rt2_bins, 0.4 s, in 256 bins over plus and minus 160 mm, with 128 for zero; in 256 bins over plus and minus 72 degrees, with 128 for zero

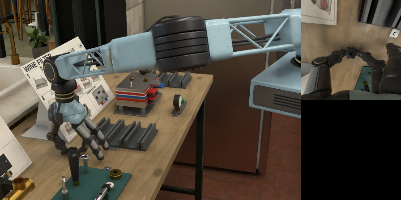R 686 421 25, 0 -1 -100, -91 -41 0, 28, tips 0 -26 175, 30 107 170, 0 25 178, -30 107 170. Camera -209 1205 684, 54 -74 -39, -81 -58 -2

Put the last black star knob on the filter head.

0 128 128 154 128 128 128 233 128 128 128 128 121 131 128 128 128 128 124 130
